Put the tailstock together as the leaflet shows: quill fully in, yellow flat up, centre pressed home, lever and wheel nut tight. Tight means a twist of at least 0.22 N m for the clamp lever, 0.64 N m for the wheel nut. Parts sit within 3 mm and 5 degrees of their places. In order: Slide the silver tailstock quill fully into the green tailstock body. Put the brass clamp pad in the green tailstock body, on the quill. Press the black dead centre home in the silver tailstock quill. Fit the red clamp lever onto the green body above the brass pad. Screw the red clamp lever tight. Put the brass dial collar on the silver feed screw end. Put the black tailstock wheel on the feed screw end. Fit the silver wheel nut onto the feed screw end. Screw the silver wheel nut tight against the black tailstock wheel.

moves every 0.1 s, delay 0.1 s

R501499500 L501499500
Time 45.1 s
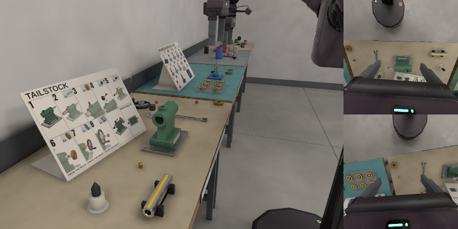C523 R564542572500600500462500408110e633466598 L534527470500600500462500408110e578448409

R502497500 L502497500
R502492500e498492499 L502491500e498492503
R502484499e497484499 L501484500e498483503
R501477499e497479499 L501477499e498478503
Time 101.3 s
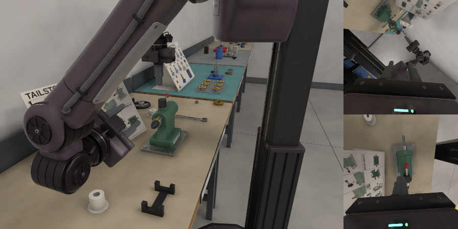C523 R485565480500600500595500468000e485467548 L473557388533500595433429523040e506485334

hold
L502499499 B500499499
L503499495500499500500 B500497496
L504499491 B499494493
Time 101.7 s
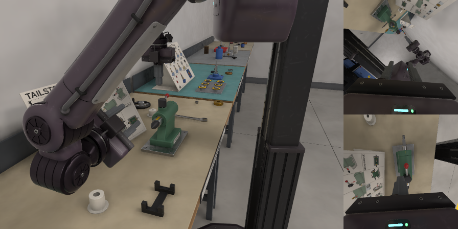C523 R485565480500600500594500467000e485467548 L473557387533500594433429523040e505484334

L505499488499498500500 B499492491
L505499486499498500500 B499490489
L506499482500497500500 B499489487
L506499479500497500500 B499487485
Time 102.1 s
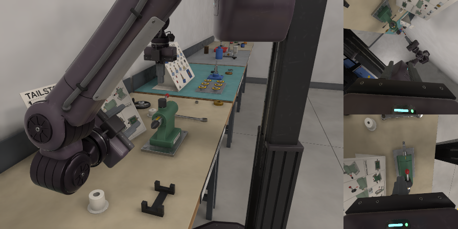C523 R486565485500600500594500465000e488467553 L473557387533500595433429523040e504483338

L508499477500497500500 B499486483
L508499476500497500500 B498485482
L508498475500496500500 B498485482
L509498475500496500500 B499485483
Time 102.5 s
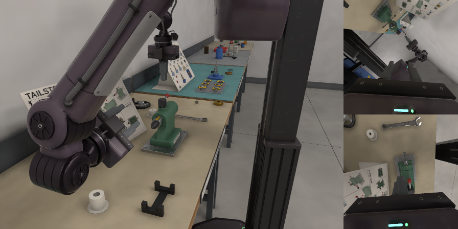C523 R489565497500600500591500460000e494467563 L472557387533500595433429523040e502482345

L508499475500497500500 B499485483
L507499476500497500500e508504497 B498486483
L507499478500497500500e507504497 B498487484
L507499479500497500500e506504497 B499488485
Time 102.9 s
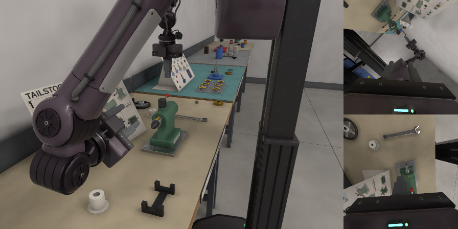C523 R493565507500600500589500455000e501467573 L473557387532500595433429523040e501482353

L506498483500498500500 B499489487
L505498486500498500500 B499491490
L504499489 B499493492
L504499493500499500500 B500495494
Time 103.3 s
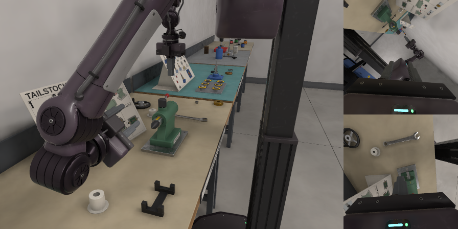C523 R496565514500600500588500452000e507467580 L473557387533500595433429523040e501483359

L503499497
hold
hold
hold
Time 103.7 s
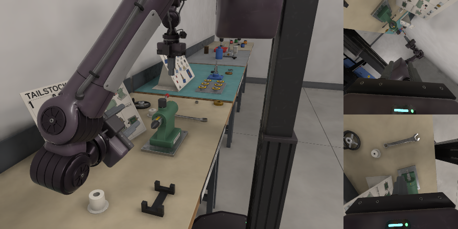C523 R496565515500600500587500451000e508467582 L473557388533500594433429523040e500483361

hold
hold
R506502506
R511505511500501500500
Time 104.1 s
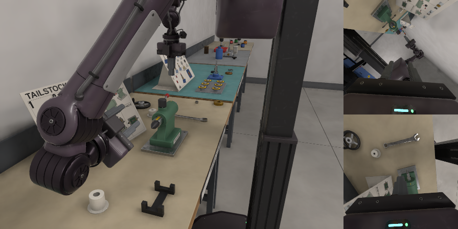C523 R496565515500600500587500451000e508467582 L473557387533500594433429523040e500483360

R520510520500503500500
R529513529500504500500
R533514536500504500500
R535515540500505500514e545508535
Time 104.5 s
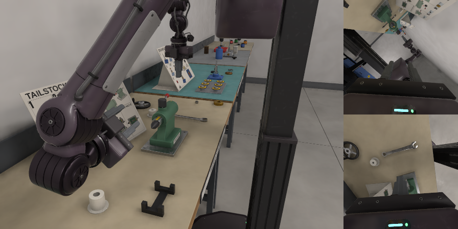C523 R506569525500600500585500447000e515470590 L472557387533500594433429523040e500483360

R536516541500505500513e552509533
R535516538500505500528e561514529
R535517537500505500500e574522526
R535518538500505500540e585521518
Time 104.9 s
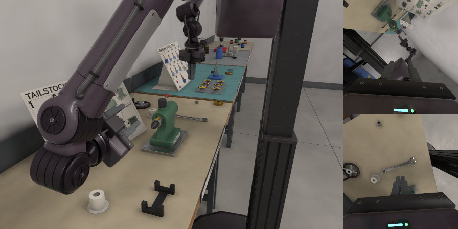C523 R519576540500600500581500442002e539475605 L473557388533500594433429523040e500483361

R535517539500505500531e588511507
R535517540500505501540
R535518539501504501529
R535519538501504500526
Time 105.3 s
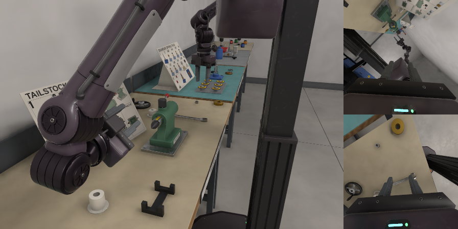C523 R534584557500600499576499436044e578480608 L473557388533500594433429523040e500483361

R534520537500505500500
R532522536500505500500e531483485
R530525535500505500500
R529527534500504500500e504490497
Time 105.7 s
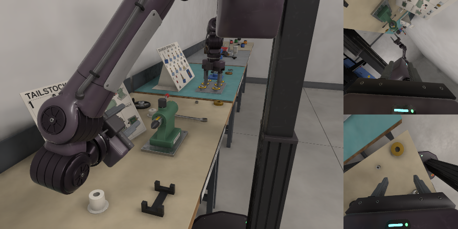C523 R549593573500600500572500430070e600474601 L473557388533500594433429523040e500484361

R526531531500504501500e491495504
R522533525500504501505e479501510
R514528515500503500500e476506511
R508521507500502500500
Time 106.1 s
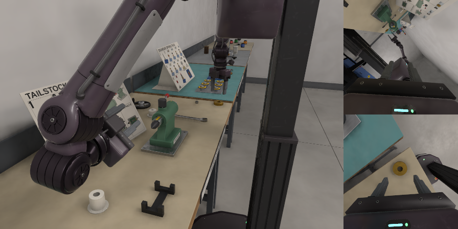C523 R561608588500600500567500425070e596472603 L473557388533500594433429523040e500484361

R504512503
R502505501500500500497
hold
R501501500
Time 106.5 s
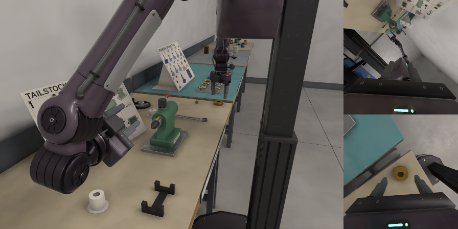C523 R562613589500600499566499425075e591475605 L473557388533500594433429523040e500484361

hold
Re496498500
hold
hold
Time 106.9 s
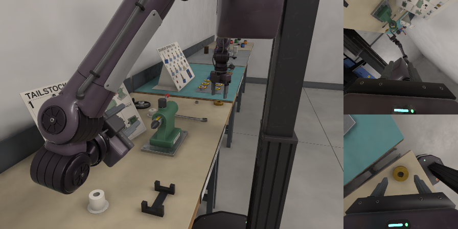C523 R562613589500600499566500425072e590475605 L473557388533500594433429523040e500484361

hold
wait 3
R500500500
R500500499
hold
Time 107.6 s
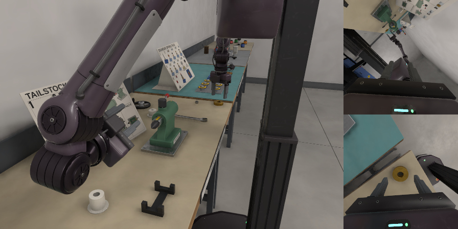C523 R562613589500600499566499425072e590475605 L473557388533500594433429523040e500484361

hold
hold
R502504501
R502508501
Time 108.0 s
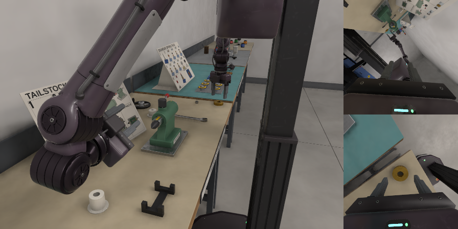C523 R562613588500600499566500425072e590475605 L473557388533500594433429523040e500484361

R501513501501500500500
R501518501
R502519500
R502516500
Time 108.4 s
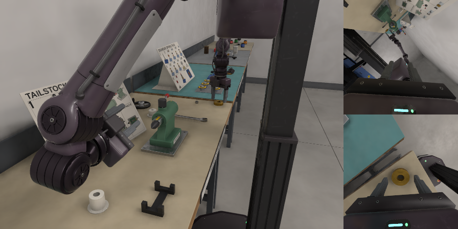C523 R562620589500600500566500425072e585479607 L473557388533500594433429523040e500484361

R501510501
R501505500
hold
R501500500
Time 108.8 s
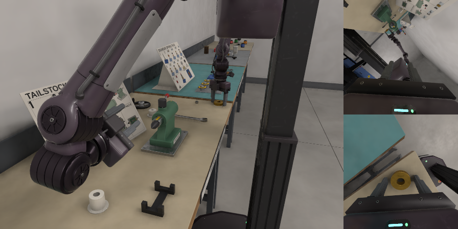C523 R562624589500600500566500425072e581483608 L473557388533500594433429523040e500484361

R501500500500500501460
R501500500500500501460
R502500500500500500460
hold
